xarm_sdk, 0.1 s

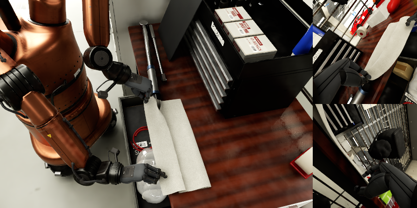R 734 -147 712, 74 35 -57, 52 25 82, 17, tips 13 19 104, 13 62 106, 5 36 63, -8 34 56. L 568 27 792, 13 9 -99, -88 -46 -15, 0, tips 6 -39 103, 15 -40 104, 5 -38 53, -8 -37 47. Camera 854 -364 1417, -32 51 -80, 84 54 1
right.set_servo_cartesian([733.8, -146.6, 712.5, 125.0, 0.1, 115.3])
right.set_gripper_position(180)
right.move_thumb(13.1, 19.2, 104.3)
right.move_index(12.6, 61.5, 105.5)
right.move_middle(5.1, 36.3, 62.6)
right.move_ring(-8.4, 33.8, 55.7)
left.set_servo_cartesian([568.0, 26.8, 791.6, -171.2, 1.1, -62.4])
left.set_gripper_position(0)
left.move_thumb(5.9, -39.0, 103.1)
left.move_index(14.9, -39.6, 104.3)
left.move_middle(5.3, -37.7, 53.1)
left.move_ring(-8.4, -36.5, 46.6)

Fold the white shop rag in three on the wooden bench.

right.set_servo_cartesian([733.9, -147.4, 717.1, 125.0, 0.1, 115.3])
right.set_gripper_position(123)
right.move_thumb(13.1, 21.3, 104.3)
right.move_index(12.7, 55.4, 105.5)
right.move_middle(4.4, 36.4, 62.4)
right.move_ring(-8.4, 33.6, 55.3)
left.set_servo_cartesian([568.0, 26.8, 791.5, -171.2, 1.1, -62.4])
left.move_thumb(14.0, -49.7, 99.8)
left.move_index(17.0, -29.7, 100.1)
left.move_middle(5.3, -37.5, 52.8)
left.move_ring(-8.4, -36.5, 46.5)
